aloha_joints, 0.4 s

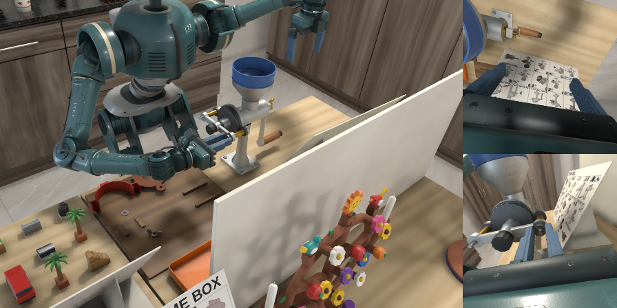R joints 36 36 -33 94 -51 61 -71, 472 -59 976, 0 100 0, 100 0 0, 20. L joints 128 47 -97 88 116 -111 44, 440 265 1150, 0 0 -100, 0 100 0, 110. Torso joints 330. Base. Camera 1192 -697 1682, -58 54 -62, 64 77 7
[2.232, 0.827, -1.696, 1.537, 2.019, -1.942, 0.770, 1.00, 0.622, 0.625, -0.575, 1.648, -0.895, 1.068, -1.245, 0.18, 0.330, 0.000, 0.000, 0.000]

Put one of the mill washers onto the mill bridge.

[2.231, 0.828, -1.697, 1.537, 2.019, -1.941, 0.767, 1.00, 0.631, 0.607, -0.592, 1.650, -0.913, 1.049, -1.234, 0.14, 0.330, 0.000, 0.000, 0.000]
